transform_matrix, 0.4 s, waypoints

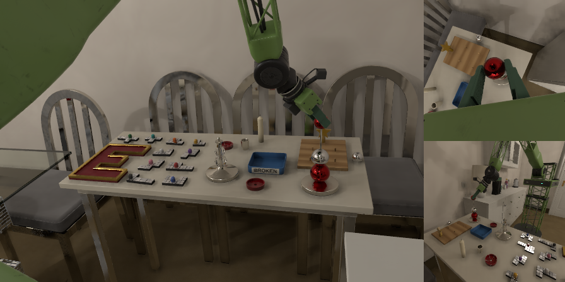R 1001 -97 210, 49 -41 -77, -64 -77 0, 39. Base. Camera 58 -339 601, 76 50 -41, 51 -86 -10
matrix: 0.588 -0.644 0.489 1.001 -0.498 -0.765 -0.408 -0.097 0.637 -0.004 -0.771 0.210; gripper: 0.039
base: 0.000 0.000 0.000

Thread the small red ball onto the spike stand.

matrix: 0.588 -0.644 0.490 1.001 -0.499 -0.765 -0.407 -0.097 0.637 -0.005 -0.771 0.203; gripper: 0.035
